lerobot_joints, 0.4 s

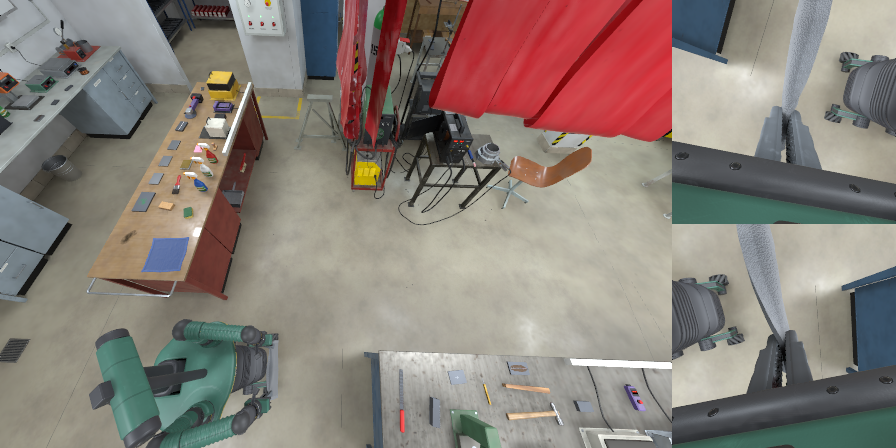R joints 70 5 80 95 5 72 -83, 460 -117 300, 18 20 -96, 98 0 19, 7. L joints 44 3 53 94 8 72 -85, 462 102 302, 19 -20 -96, -98 1 -19, 8. Torso joints 531. Base. Camera 796 62 1745, 6 48 -88, 100 -9 2
{"right_j1.pos": 70.2, "right_j2.pos": 5.0, "right_j3.pos": 79.7, "right_j4.pos": 94.6, "right_j5.pos": 4.7, "right_j6.pos": 72.2, "right_j7.pos": -82.9, "right_grip.pos": 7, "left_j1.pos": 44.4, "left_j2.pos": 2.5, "left_j3.pos": 53.0, "left_j4.pos": 93.9, "left_j5.pos": 8.1, "left_j6.pos": 72.3, "left_j7.pos": -85.0, "left_grip.pos": 7, "t1.pos": 531.5, "forward.pos": 0.0, "left.pos": 0.0, "turn_left.pos": 0.0}

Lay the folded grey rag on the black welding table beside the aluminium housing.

{"right_j1.pos": 69.8, "right_j2.pos": 5.3, "right_j3.pos": 79.6, "right_j4.pos": 94.5, "right_j5.pos": 4.3, "right_j6.pos": 72.2, "right_j7.pos": -82.6, "right_grip.pos": 5, "left_j1.pos": 44.4, "left_j2.pos": 2.6, "left_j3.pos": 53.0, "left_j4.pos": 93.9, "left_j5.pos": 8.1, "left_j6.pos": 72.3, "left_j7.pos": -85.0, "left_grip.pos": 5, "t1.pos": 531.5, "forward.pos": 70.7, "left.pos": 21.1, "turn_left.pos": 1.6}
